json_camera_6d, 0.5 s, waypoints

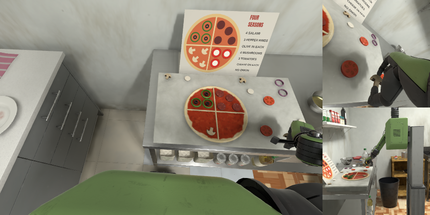R 506 121 628, 27 49 83, 51 -80 31, 18, tips 17 23 107, 17 68 108, 7 45 64, -10 42 58. Camera 1613, 0 -47 -88
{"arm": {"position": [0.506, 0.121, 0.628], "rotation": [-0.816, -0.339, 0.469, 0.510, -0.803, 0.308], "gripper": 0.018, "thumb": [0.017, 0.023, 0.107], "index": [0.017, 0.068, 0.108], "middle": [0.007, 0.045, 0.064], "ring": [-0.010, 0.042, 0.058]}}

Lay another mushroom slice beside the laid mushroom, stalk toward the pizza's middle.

{"arm": {"position": [0.459, 0.107, 0.601], "rotation": [-0.812, -0.338, 0.476, 0.511, -0.806, 0.300], "gripper": 0.003, "thumb": [0.017, 0.026, 0.105], "index": [0.018, 0.064, 0.107], "middle": [0.007, 0.045, 0.064], "ring": [-0.010, 0.041, 0.058]}}
